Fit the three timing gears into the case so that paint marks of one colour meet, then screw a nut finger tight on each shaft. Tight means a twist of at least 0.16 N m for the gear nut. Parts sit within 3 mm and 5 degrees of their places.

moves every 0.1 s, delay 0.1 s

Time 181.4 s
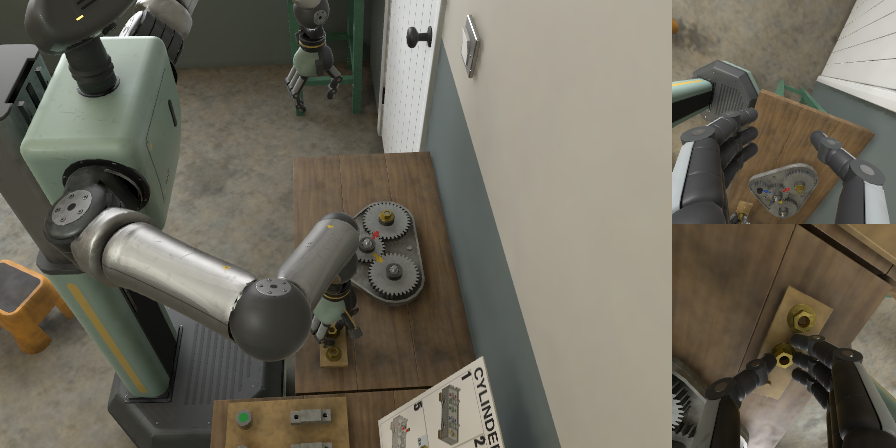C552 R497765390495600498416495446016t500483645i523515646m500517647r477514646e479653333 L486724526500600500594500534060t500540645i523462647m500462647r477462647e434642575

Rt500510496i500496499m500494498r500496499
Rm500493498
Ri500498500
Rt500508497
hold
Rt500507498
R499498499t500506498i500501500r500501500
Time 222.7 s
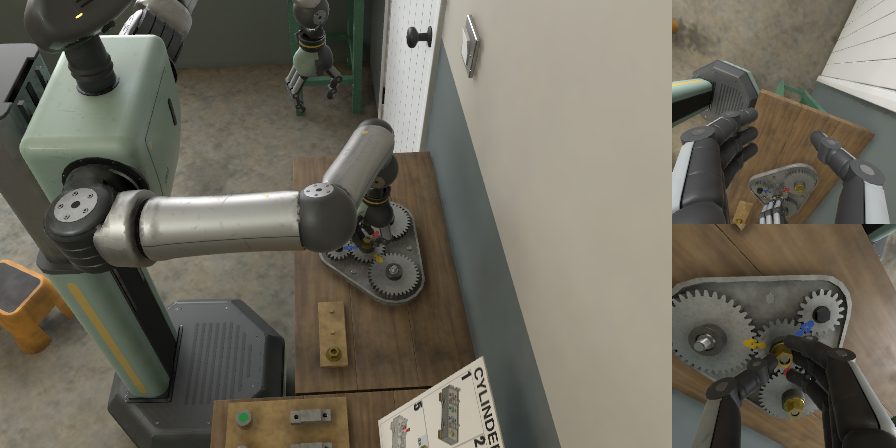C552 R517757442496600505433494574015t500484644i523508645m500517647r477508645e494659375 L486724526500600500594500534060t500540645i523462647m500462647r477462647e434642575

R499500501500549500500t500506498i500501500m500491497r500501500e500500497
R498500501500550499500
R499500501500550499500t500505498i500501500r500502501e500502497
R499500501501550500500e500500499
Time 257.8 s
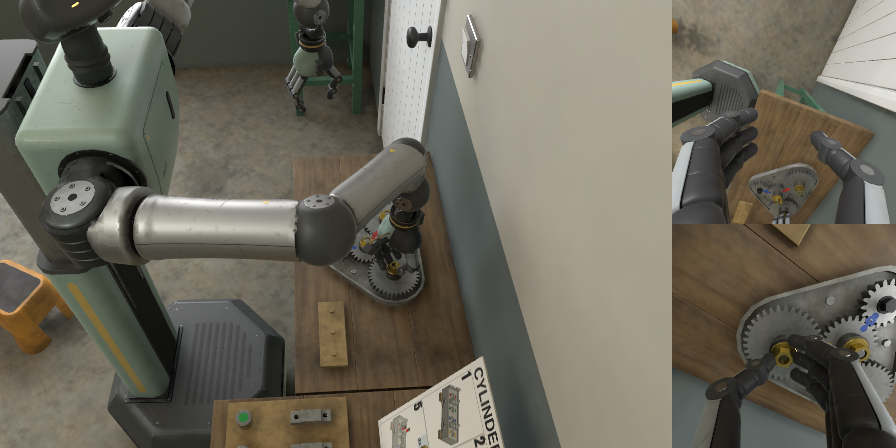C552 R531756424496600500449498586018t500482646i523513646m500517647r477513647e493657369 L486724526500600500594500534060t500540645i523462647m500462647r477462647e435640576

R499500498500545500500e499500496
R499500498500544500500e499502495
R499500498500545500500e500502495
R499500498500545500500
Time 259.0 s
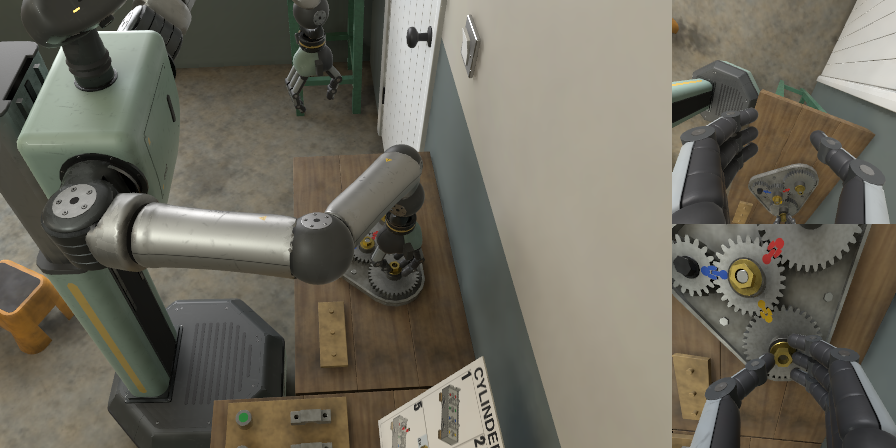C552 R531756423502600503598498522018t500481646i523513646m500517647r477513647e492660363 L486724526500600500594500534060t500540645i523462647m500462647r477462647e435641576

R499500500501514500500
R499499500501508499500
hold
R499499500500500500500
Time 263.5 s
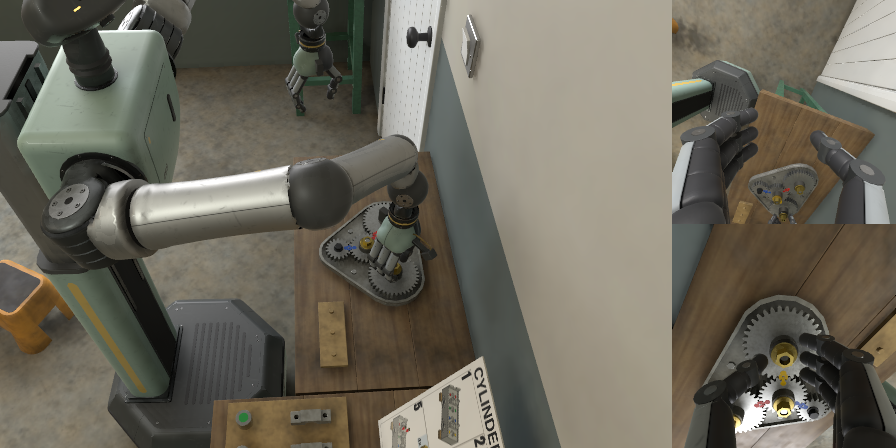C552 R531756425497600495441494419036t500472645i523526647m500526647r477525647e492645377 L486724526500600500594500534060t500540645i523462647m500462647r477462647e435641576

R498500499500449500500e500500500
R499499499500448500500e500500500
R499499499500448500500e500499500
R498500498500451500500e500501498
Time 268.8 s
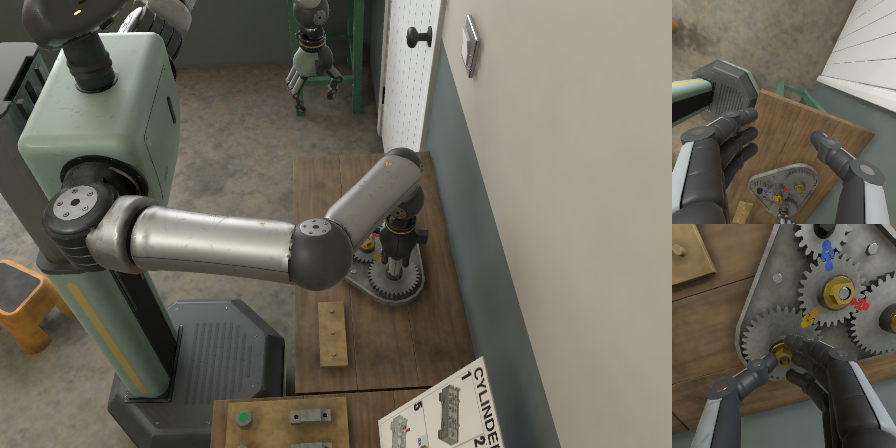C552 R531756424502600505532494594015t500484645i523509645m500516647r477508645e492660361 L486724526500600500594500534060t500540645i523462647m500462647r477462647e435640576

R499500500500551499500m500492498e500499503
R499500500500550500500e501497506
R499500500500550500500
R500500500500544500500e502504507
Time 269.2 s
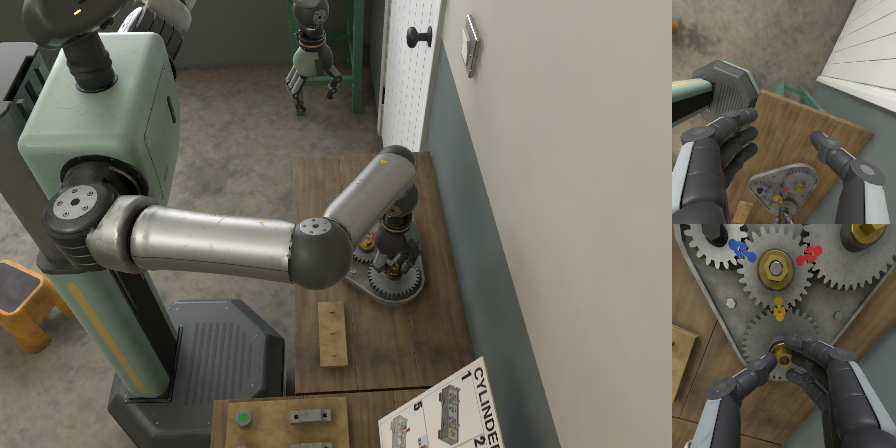C552 R530756424506600502589494546015t500483645i523509645m500516647r477508646e492660363 L486724526500600500594500534060t500540645i523462647m500462647r477462647e435640576

R500500500500538500500
R500500500500528500500t500507498i500500501
R500500499500519500500r500501500
R500500499500510500500m500493498
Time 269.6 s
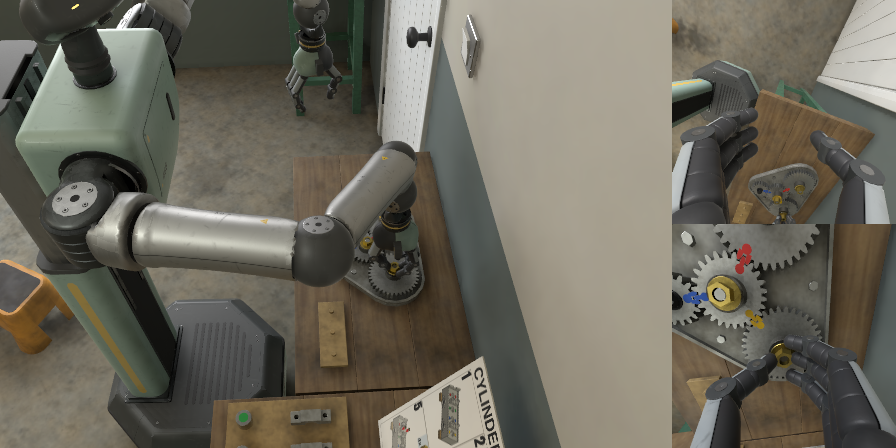C552 R530756424506600499600494496015t500483645i523510645m500515647r477508646e493662364 L486724526500600500594500534060t500540645i523462647m500462647r477462647e435640576

Rt500507498i500501500
Rt500506498m500494498r500501500
Rt500505498r500501500
Rt500504499m500496499
Rt500501500m500499500
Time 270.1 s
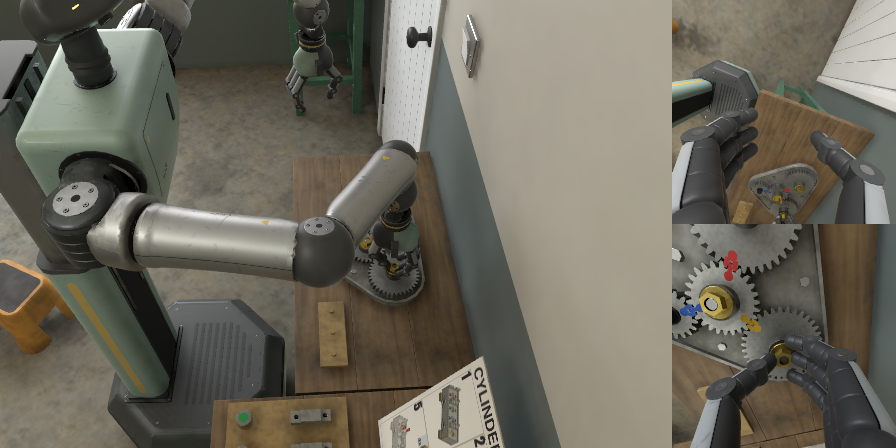C552 R531756424506600499599494490017t500482645i523511646m500516647r477509646e493662364 L486724526500600500594500534060t500540645i523462647m500462647r477462647e435640576

Rt500499500m500501500
hold
Rt500499500i500501500m500501500r500501500
R499500499i500502500m500502500r500502500
Rt500497500i500504500m500504500r500504500
Rt500493500i500509501m500506500r500509501
Rt500488499i500512501m500508500r500513501
Rt500488499i500511501m500507500r500512501
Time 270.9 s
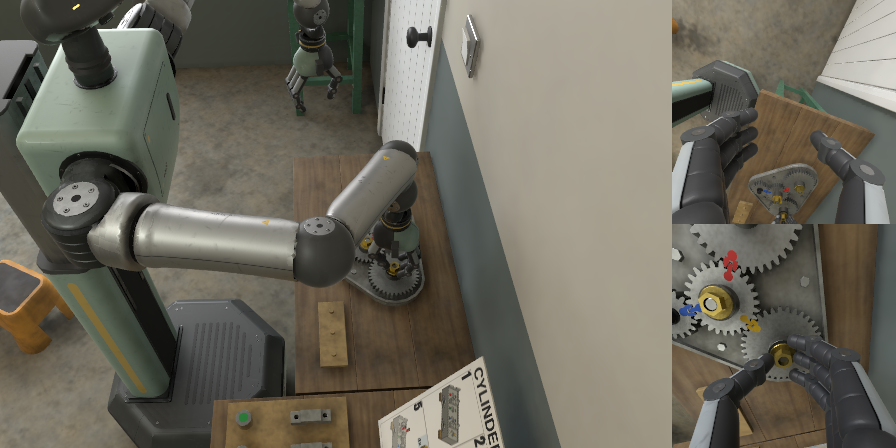C552 R531757424506600499599494491025t500478645i523516646m500520647r477515646e493662364 L486724526500600500594500534060t500540645i523462647m500462647r477462647e435640576

Rt500495499
Rt500501500r500504500
Rt500503500
Ri500501500r500501500
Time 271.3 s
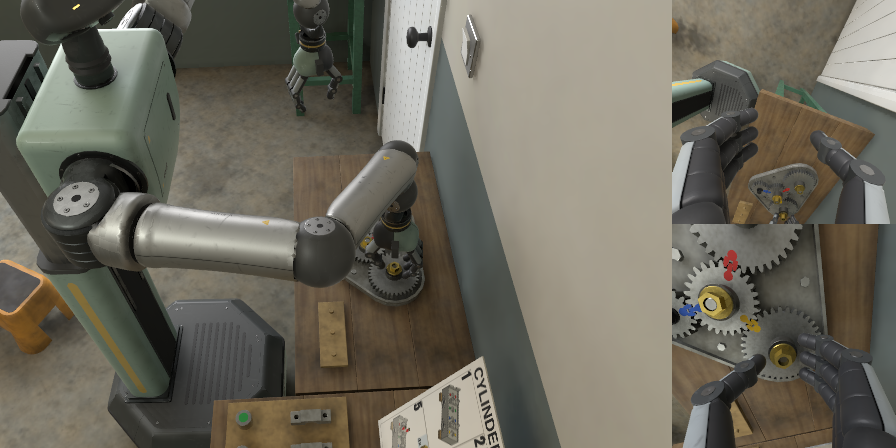C552 R531757424506600499599494491037t500471645i523525647m500526647r477525647e493662364 L486724526500600500594500534060t500540645i523462647m500462647r477462647e435640576

Rt500501500
hold
hold
R499499499500494500500
R499499499500487500500
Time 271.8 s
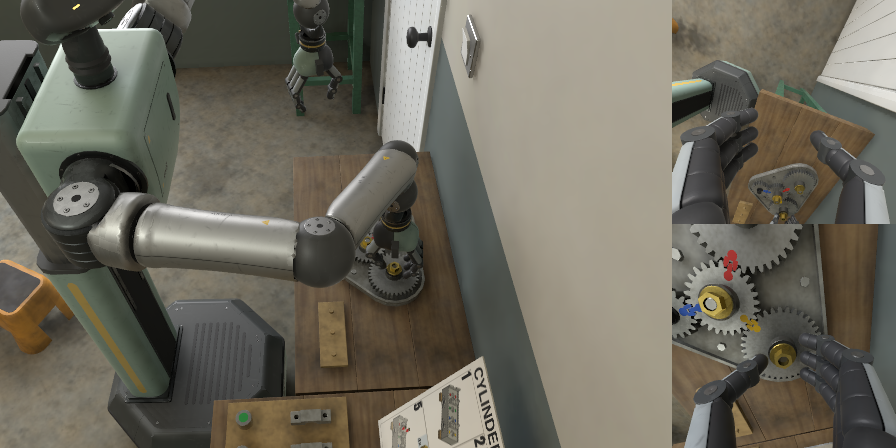C552 R531757424506600499600494494036t500472645i523526647m500526647r477525647e493662364 L486724526500600500594500534060t500540645i523462647m500462647r477462647e435640576

R498499499500478500500
R498499499500471500500e499493498
R499499499501463500500
R500499498501456500500
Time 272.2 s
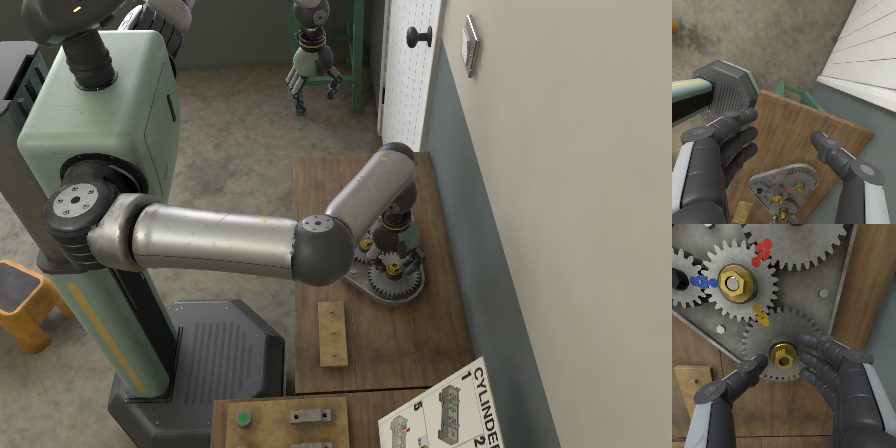C552 R530757424506600502593494537036t500472645i523526647m500526647r477525647e492659363 L486724526500600500594500534060t500540645i523462647m500462647r477462647e434641576

R500499498500452500500e499488501
R499500499500449500500
R499499500500449500500
R500499499500448500500e500488507
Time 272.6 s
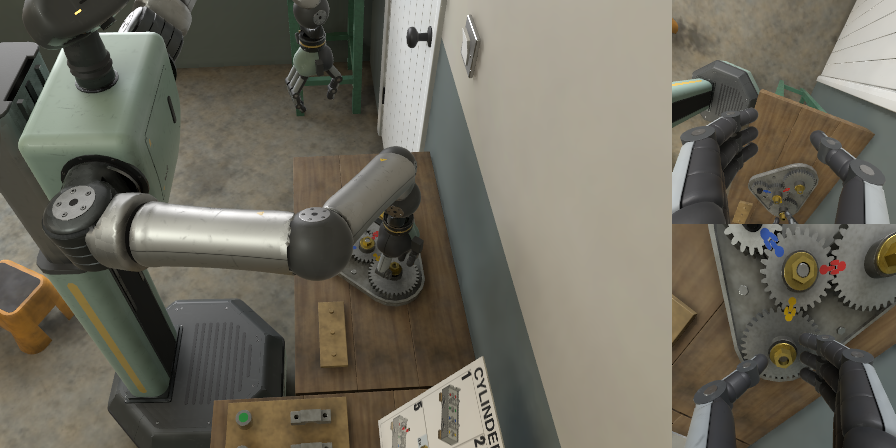C552 R531757424503600505551494586036t500472645i523526647m500526647r477525647e492656363 L486724526500600500594500534060t500540645i523462647m500462647r477462647e434641576

R500498499500448500500
R500499499500447500500
R499500499500447500500e500488514
R499499499500448500500
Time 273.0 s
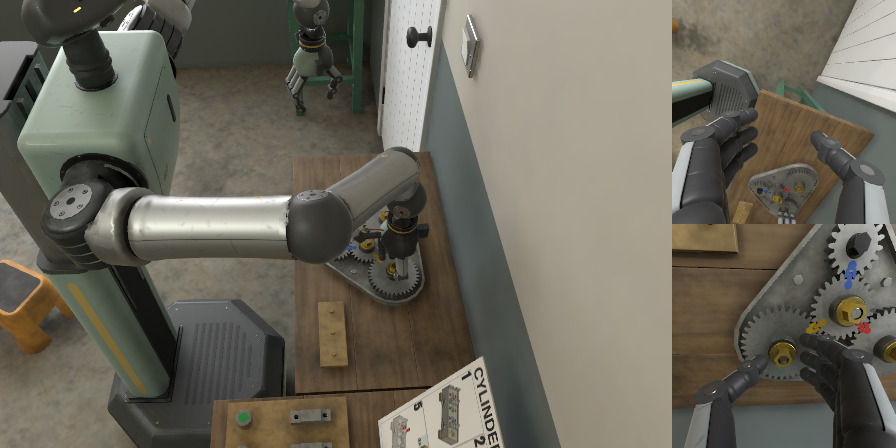C552 R531757424498600505466494594036t500472645i523526647m500526647r477525647e492649368 L486724526500600500594500534060t500540645i523462647m500462647r477462647e435641576

R499499500500447500500
R499500499500447500500e501498512
R499499499501447500500e502503509
R499500499500448501500e501503510
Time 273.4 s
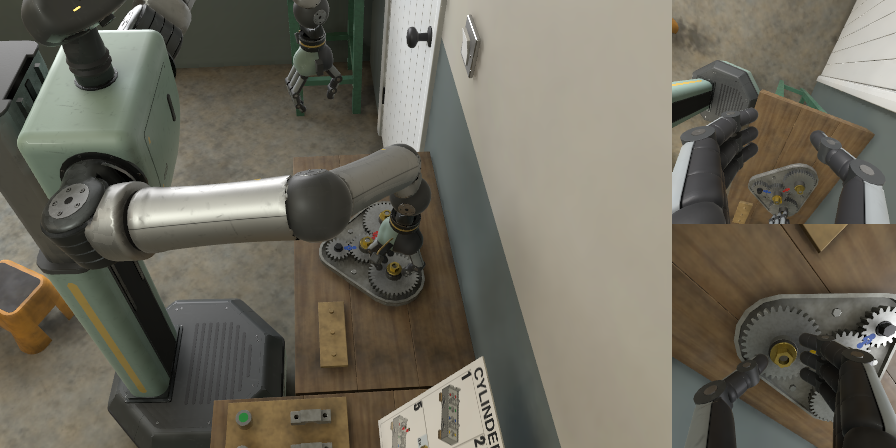C552 R531757424494600503409494541036t500472645i523526647m500526647r477525647e492646372 L486724526500600500594500534060t500540645i523462647m500462647r477462647e435640576

R499499499500448500500e501502512
R499499500500448500500e501502510
R500499500500447500500e501503509
R499500500500448500500
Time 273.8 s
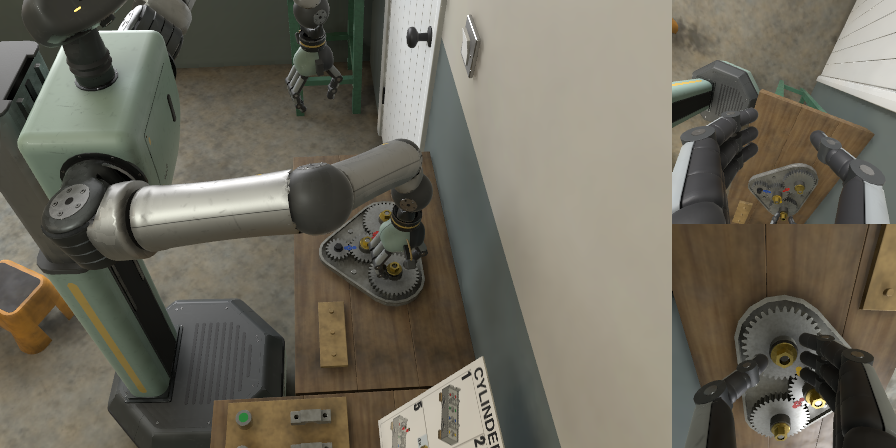C552 R531757424494600497407493464036t500472645i523526647m500526647r477525647e492647376 L486724526500600500594500534060t500540645i523462647m500462647r477462647e435641576

R499499500500448500500e500499507
R498498499500448500500e501503502
R498499499500447500500e500501502
R499500499500448500500e500499502
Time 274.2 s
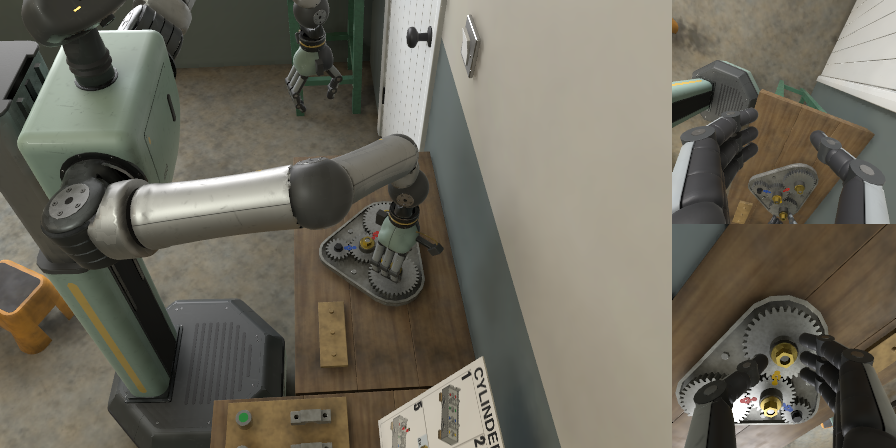C552 R531756424497600494461493408036t500472645i523526647m500526647r477525647e492646378 L486724526500600500594500534060t500540645i523462647m500462647r477462647e435641576

R499499499500451500500e500500500
R498500499500453500500e500499499
R498500499500460500500
R499499499501468500500e500501497
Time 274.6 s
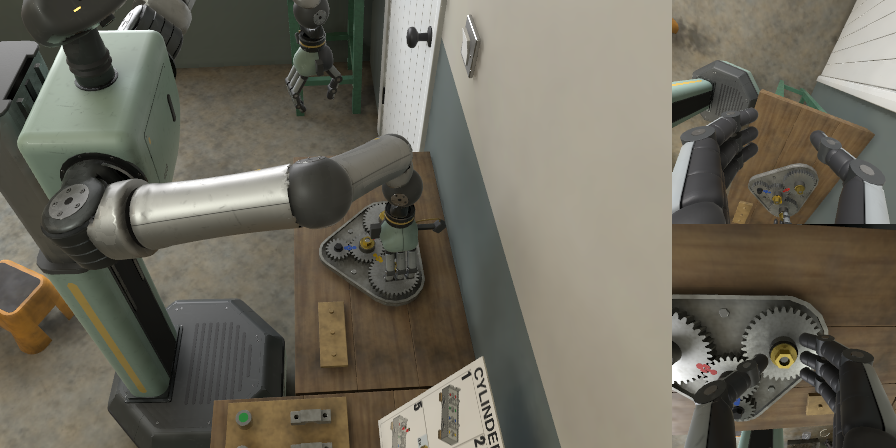C552 R531757424502600493528493404036t500472645i523526647m500526647r477525647e492644377 L486724526500600500594500534060t500540645i523462647m500462647r477462647e435640576

R499499499500476500500
R500499499500483500500
R500498499500492500500
R499499499500498500500
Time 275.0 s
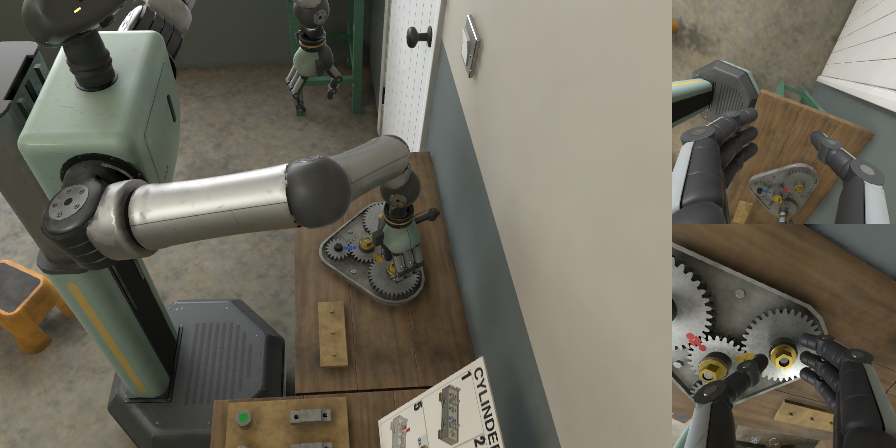C552 R531757424503600494552493415036t500472645i523526647m500526647r477525647e491644377 L486724526500600500594500534060t500540645i523462647m500462647r477462647e435641576

hold
hold
R498499499500502500500t500501500i500498500m500497499r500498500
R498499499500504500500t500505500i500494500m500494499r500495500
Rt500508500i500491500m500490500r500491500
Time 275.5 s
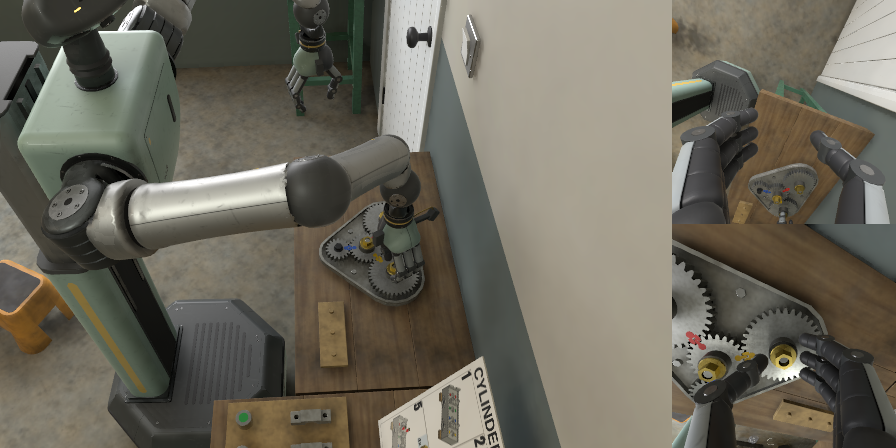C552 R531756425503600494551493414035t500473645i523525647m500525647r477525647e491644377 L486724526500600500594500534060t500540645i523462647m500462647r477462647e435641576

Rt500511500i500489500m500489500r500489500
Rt500507500i500495500m500495500r500495500
Ri500495500m500495500r500495500
Rt500501500i500499500m500499500r500499500
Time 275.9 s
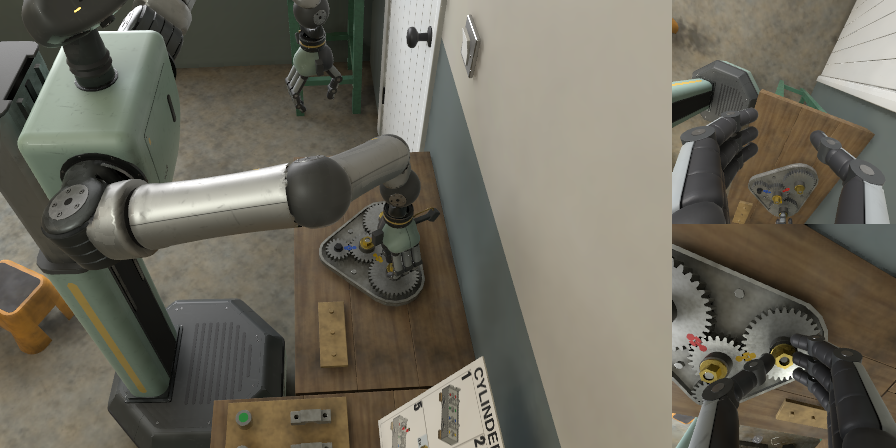C552 R531756424503600494550493413017t500482645i523515647m500516647r477515647e491644377 L486724526500600500594500534060t500540645i523462647m500462647r477462647e435641576

Rt500505498i500496499m500495499r500496499
Rt500511495i500494497m500493497r500494497
Rt500515494i500492497m500490496r500493497
R499500499501501500500
R499499498m500489496r500496499
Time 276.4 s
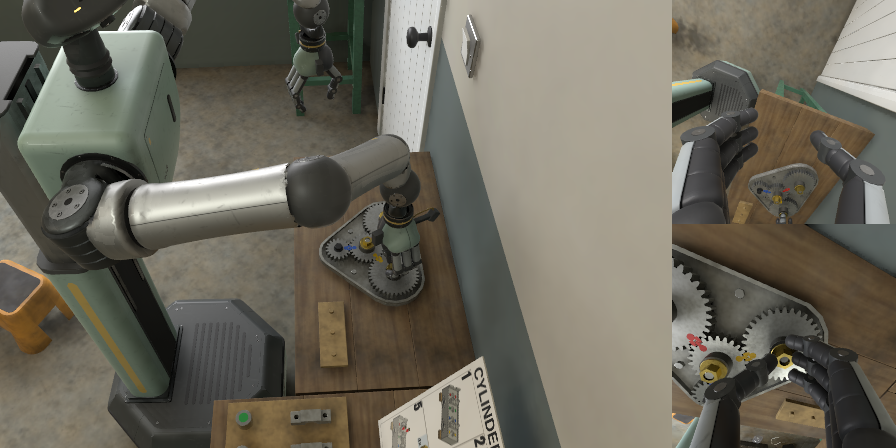C552 R531756425503600494550493413014t500485644i523509644m500516647r477509644e491644376 L486724526500600500594500534060t500540645i523462647m500462647r477462647e435641576

R499499498500500500500m500488496
R499499498500501500500i500498500m500487496
R499500498500507500500
R499500498500515500500
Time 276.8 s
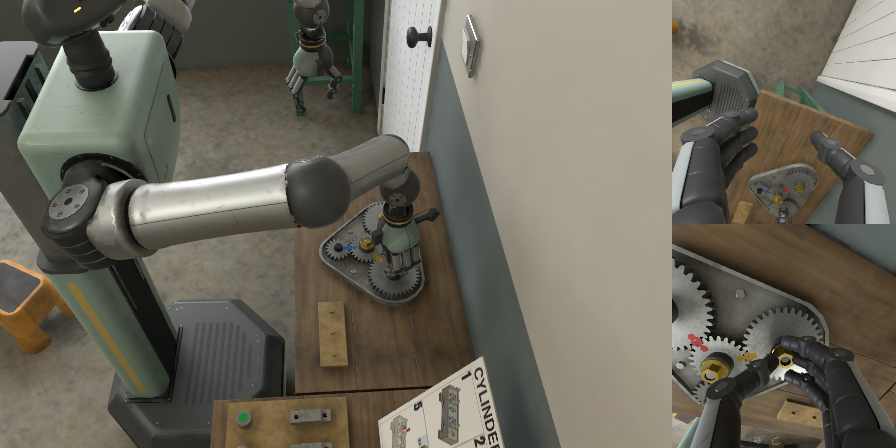C552 R530756425503600494547493412014t500485644i523506644m500517647r477506644e492645376 L486724526500600500594500534060t500540645i523462647m500462647r477462647e435641576

R499500498500525500500
R500500498500533500500t500510496i500501500m500489496
R500500498500541500500m500490497r500501501
R499500498500548500500t500509497m500489497
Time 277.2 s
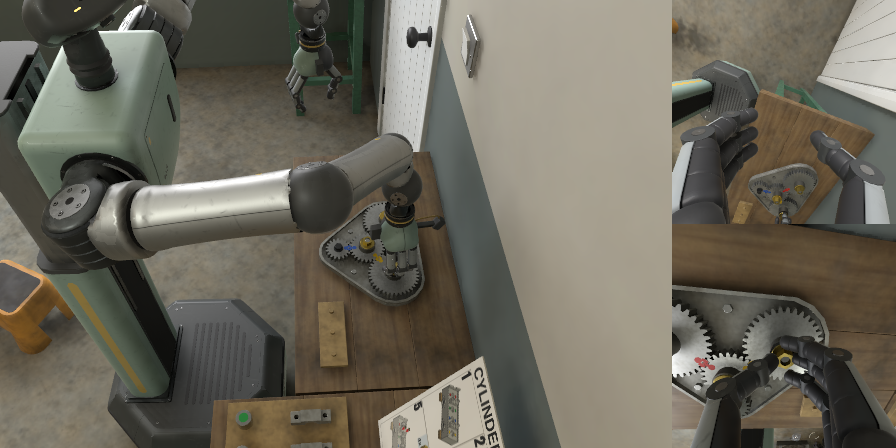C552 R531756425500600493509493401014t500485644i523505644m500516647r477506644e492649376 L486724526500600500594500534060t500540645i523462647m500462647r477462647e435641575

R499501498501551499500
R499501498500550499500
R499501498500549500500t500509497i500501501m500490497
R499500499500550500500t500508497m500491497e501507498
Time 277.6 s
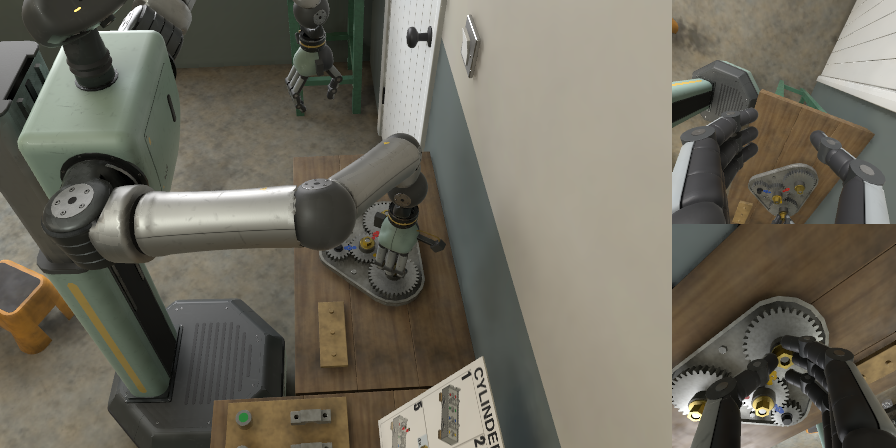C552 R531757424496600494438493422014t500484644i523506644m500516647r477507644e493655373 L486724526500600500594500534060t500540645i523462647m500462647r477462647e435641575

R499501499501550500500r500501500
R499501499501550500500t500507497i500501500e500503496
R499501499500549500500t500506498i500502500m500492498r500502501
R499500500500549499500t500505498e500504495
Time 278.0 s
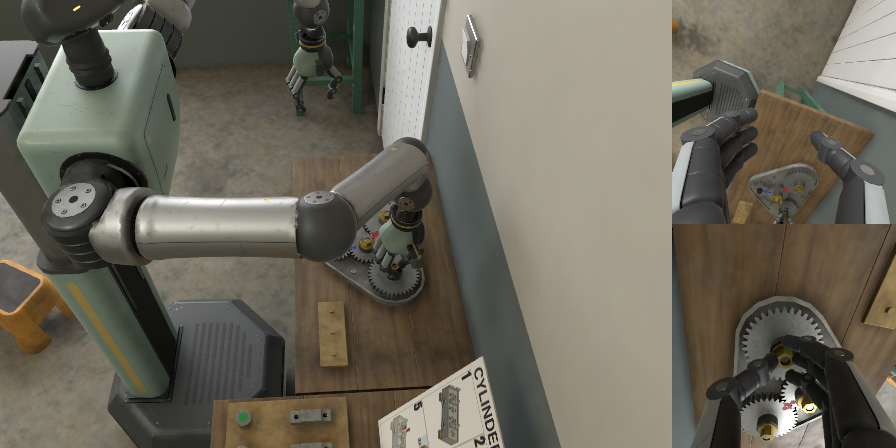C552 R531757424493600499401493486014t500485644i523507645m500517647r477508645e493657370 L486724526500600500594500534060t500540645i523462647m500462647r477462647e435640576

R499501500500549499500t500506498e499503493
R499501500500549500500m500490497
R499500500500549500500i500499500m500491498e499507492
R499501500500550499500t500507498m500490497r500499500e499503492 Le502496499
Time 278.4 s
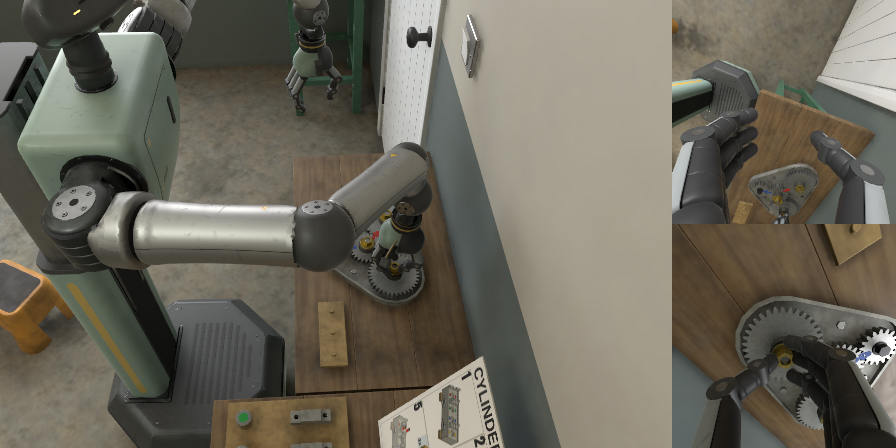C552 R531757424494600503418494557015t500484644i523509645m500517647r477509645e493659366 L486724526500600500594500534060t500540645i523462647m500462647r477462647e434642575

R499500500500549499500m500491498e499504492
R499501501501550499500e499502494
R499500501501550500500
R500500501500550500500t500505498i500501501m500492498r500501500e500503497
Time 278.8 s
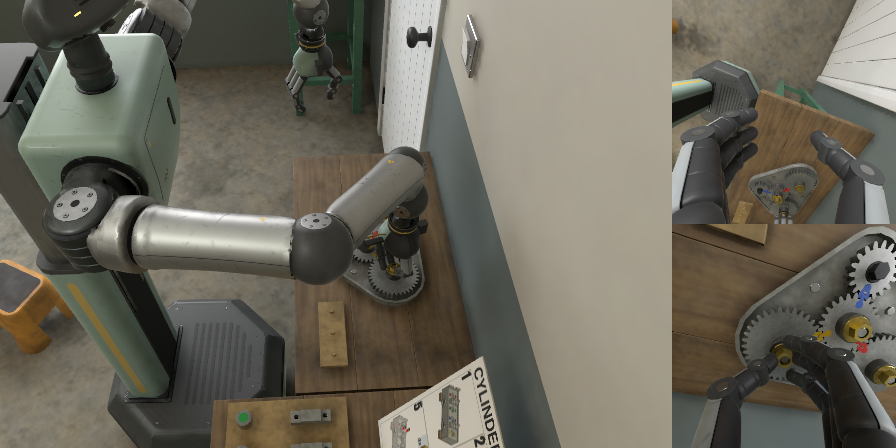C552 R531757424499600506479494598014t500484645i523508645m500516647r477508645e492660362 L486724526500600500594500534060t500540645i523462647m500462647r477462647e434641575

R500501501500550500500t500504499i500502501m500493498e500500500
R500501501500550499500t500503499i500502501m500494498r500503501
R500501500500549499500t500503499e501500502
R500501500500549500500e501497505 Le502497500
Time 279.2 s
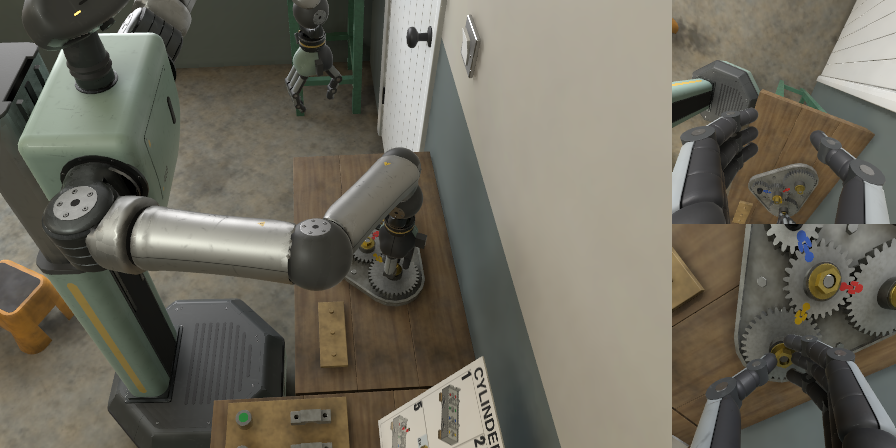C552 R531757424503600505552494585015t500483645i523509646m500515647r477509646e492660362 L486724526500600500594500534060t500540645i523462647m500462647r477462647e435640575

R500501500500549500500i500501500e501497507
R499500500500550500500t500505498
R499501500500545499500t500508497i500499499m500494498r500499499
R499501500500538499500t500509497r500498499e501507505
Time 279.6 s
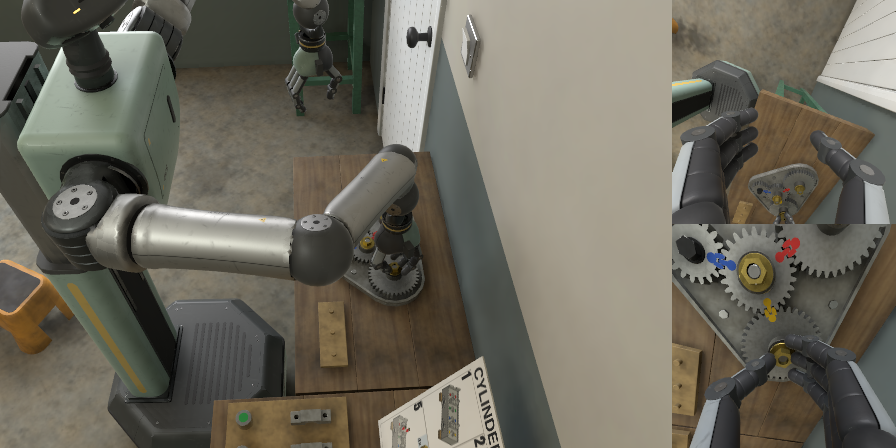C552 R531757424506600501596494528015t500482645i523510646m500515647r477511646e492661363 L486724526500600500594500534060t500540645i523462647m500462647r477462647e435641575

R499500500500528500500t500510497i500498499m500493498r500497499 Le502499500
R499500500500519500500t500512496i500497499m500491498r500497499
R500500500500510500500m500490497r500497499
Rm500491497r500499499
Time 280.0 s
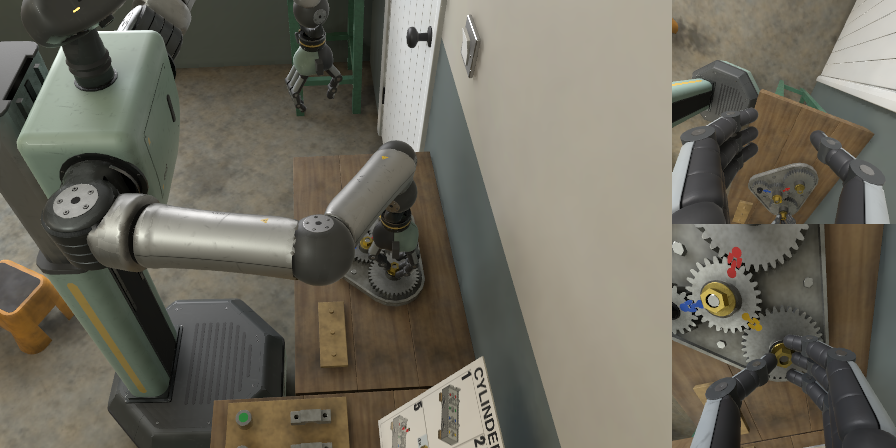C552 R530757424506600499599494490015t500483645i523508645m500516647r477508645e493662365 L486724526500600500594500534060t500540645i523462647m500462647r477462647e435641576

Rt500509496i500500501
Rt500508498m500492498r500501501
Rt500506498i500501500m500494498
Rt500502499i500500499m500498499r500500501
Rt500500499m500501500r500499499
Rr500500499
Rt500499500i500501500m500501500r500501499
R499500500i500502500m500502500r500502500
Rt500497500i500504500m500504500r500504500
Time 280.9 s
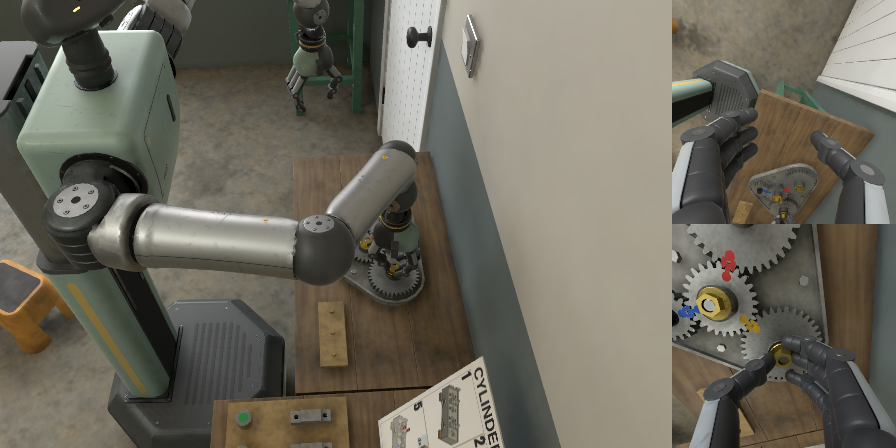C552 R531757424506600499599494489018t500481645i523508644m500517647r477508644e493662365 L486724526500600500594500534060t500540645i523462647m500462647r477462647e435641576

Rt500493500i500510501m500507500r500510501
Rt500488500i500515502m500509500r500515502
Rt500489500i500514502m500507500r500514502
Rt500495500m500504500
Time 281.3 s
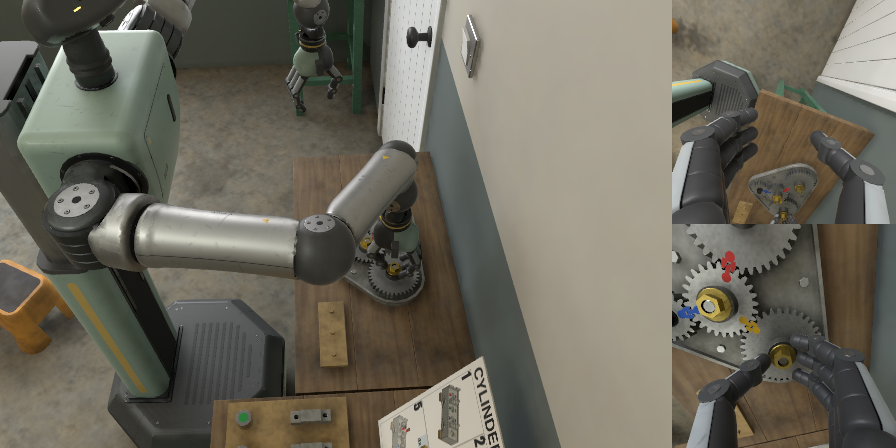C552 R531757424506600499599494489035t500472645i523521646m500525647r477521646e493662365 L486724526500600500594500534060t500540645i523462647m500462647r477462647e435641576

Rt500500499m500501500
Rt500502500
hold
Ri500501500r500501500
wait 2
R499499499501494500500
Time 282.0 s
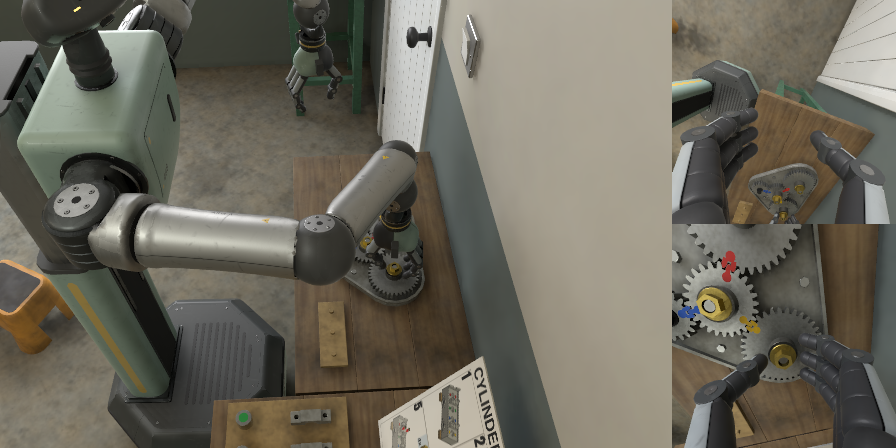C552 R531757424506600499599494490036t500472645i523526646m500526647r477525646e493662365 L486724526500600500594500534060t500540645i523462647m500462647r477462647e435641576

R499500498501487500500e500495499
R499500498500479499500 Le501500499
R499500499500472499500e499494500
R498500498500463500500
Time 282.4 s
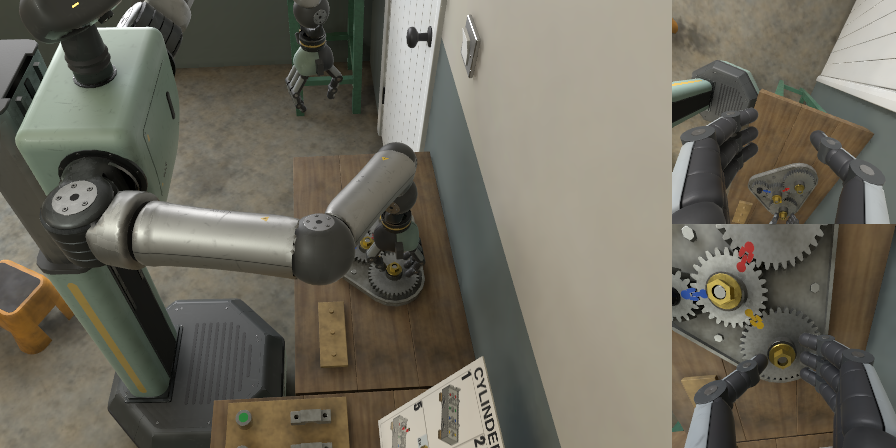C552 R530758424506600501598494520036t500472645i523526646m500526647r477525647e492660364 L486725526500600500594500534060t500540645i523462647m500462647r477462647e435641576

R500496499500456500500
R499499498500452501500e500490502
R500499499500449500500
R500499499501448500500
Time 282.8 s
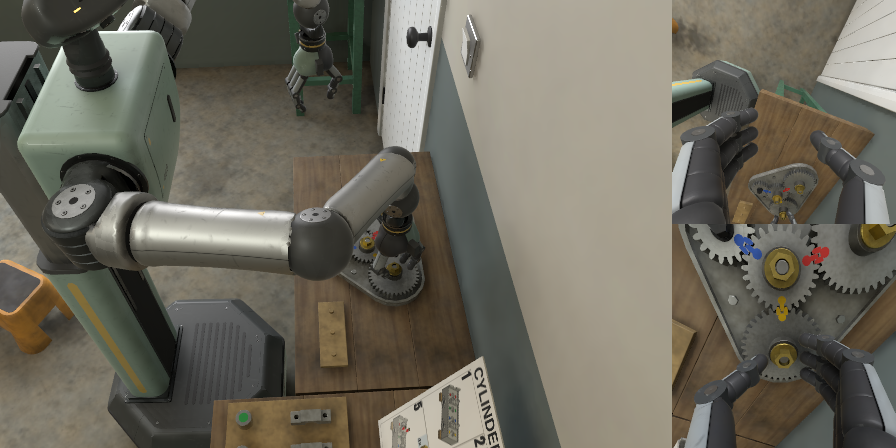C552 R531757424504600504561494579036t500472645i523526646m500526647r477525647e492655363 L486724526500600500594500534060t500540645i523462647m500462647r477462647e435640576

R499500498500447500500e499488507
R500498498500448500500
R499498500500449500500
R499499500500448500500e500487515
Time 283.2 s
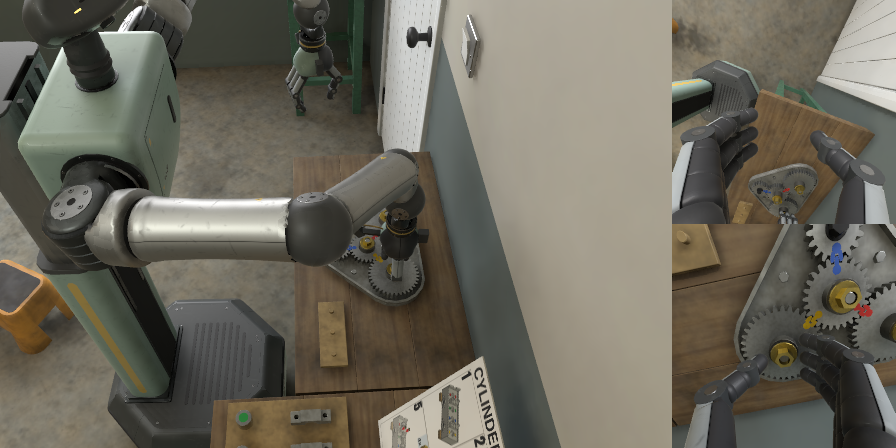C552 R531757424499600506487494599036t500472645i523526646m500526647r477525647e492650366 L486724526500600500594500534060t500540645i523462647m500462647r477462647e435641576

R499499499500447500500e501491515
R500499499500448500500
R500500499500448500500e501502511
R500499500500449500500e502506509
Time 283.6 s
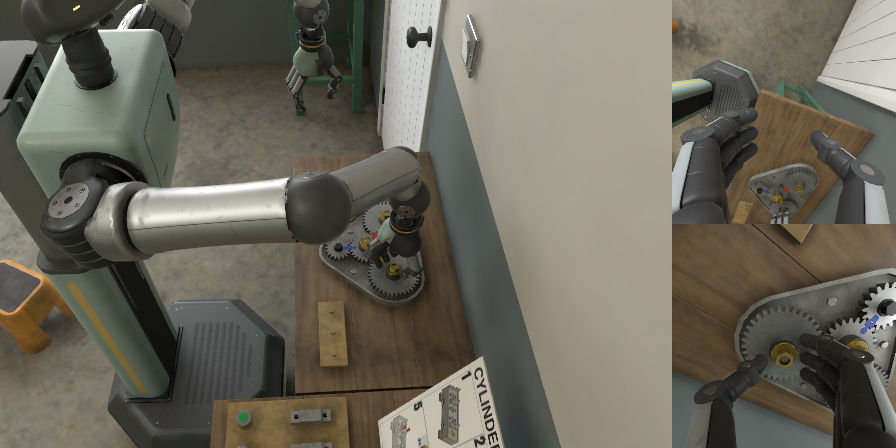C552 R531757424495600503420494560036t500472645i523526646m500526647r477526647e492646372 L486724526500600500594500534060t500540645i523462647m500462647r477462647e435641576

R499499499500448500500
R499498500500447500500e501500512
R498499500500448500500e501505509
R498500500500447500500e501503508
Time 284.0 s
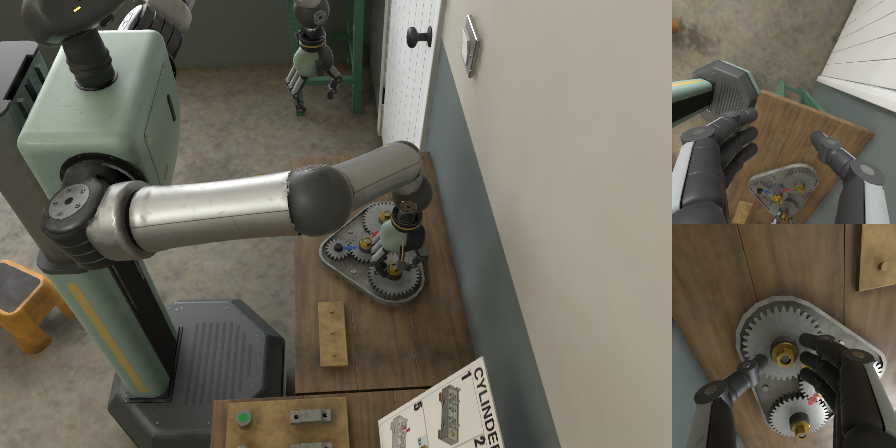C552 R531757424494600499401494485036t500472645i523526646m500526647r477526647e492647375 L486724526500600500594500534060t500540645i523462647m500462647r477462647e435641576

R498499499500448500500e501501508
R498499499500447500500e501501507
R499499499500448500500
R499499499500448500500e500499505
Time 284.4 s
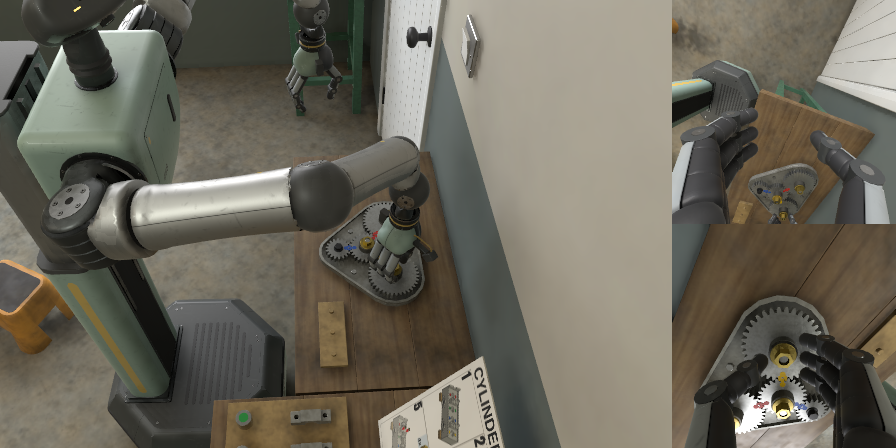C552 R531757424496600495441493419036t500472645i523526646m500526647r477526647e492646378 L486724526500600500594500534060t500540645i523462647m500462647r477462647e435641576

R498499500500448500500e501504500
R498500499500451500500
R499500499500453500500e500499500
R499499499500460500500e500502497
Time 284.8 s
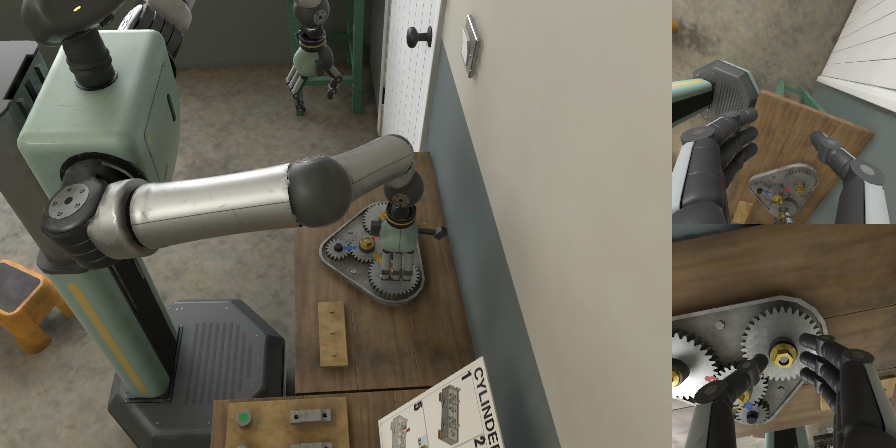C552 R531757424501600493512493401036t500472645i523526646m500526647r477526647e492645377 L486724526500600500594500534060t500540645i523462647m500462647r477462647e435640576

R499499499500467500500
R499499499500475500500
R499499499500484500500e500501499
R498499499501492500500
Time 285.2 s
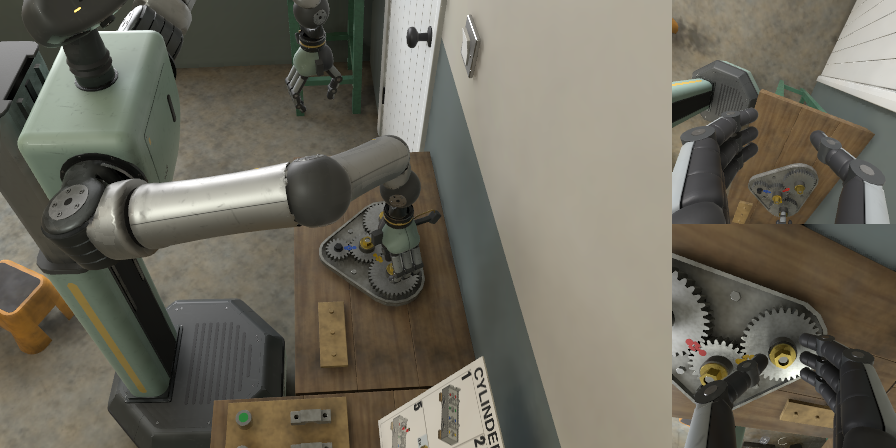C552 R531757424503600494549493413036t500472645i523526646m500526647r477526647e491644376 L486724526500600500594500534060t500540645i523462647m500462647r477462647e435641576

hold
R500499499500500500500
hold
hold
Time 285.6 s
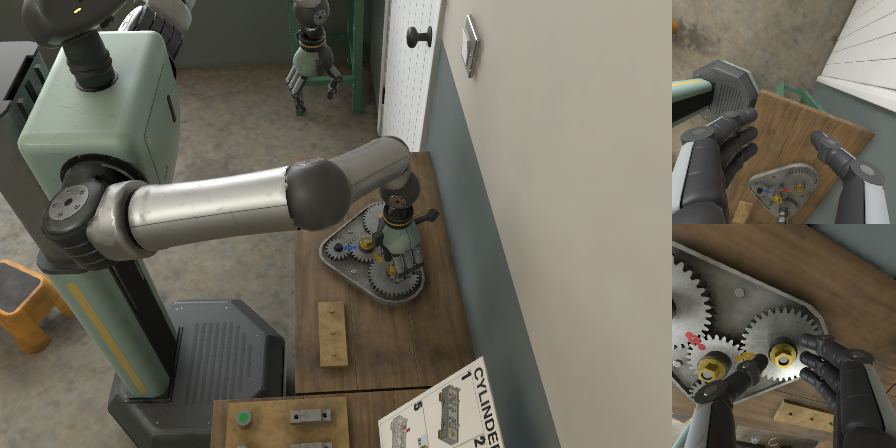C552 R531757424503600494551493414036t500472645i523526646m500526647r477526647e492645376 L486724526500600500594500534060t500540645i523462647m500462647r477462647e435641576

R499500499500501500500t500502500i500499500m500498500r500498500
Rt500505500i500495500m500494500r500495500
Rt500509500i500492500m500491500r500492500
Rt500511500i500489500m500489500r500490500
